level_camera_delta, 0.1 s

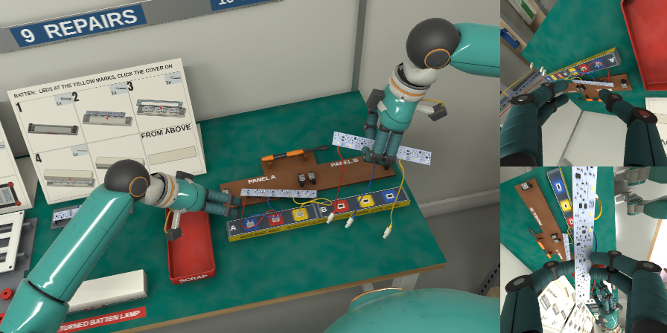R 152 631 555, -29 96 3, -5 2 -100, 17, tips 0 -19 129, 12 16 131, -12 14 130. L -132 740 524, 54 79 30, -80 38 46, 45, tips 0 31 146, 12 -30 147, -12 -30 147. Base. Camera 910, -8 76 64, 99 10 0

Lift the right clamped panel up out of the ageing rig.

R497485533501507504485t500503498i500496498m500497498 L550500502500495499501t500501500i500501500m500500500 B500500500
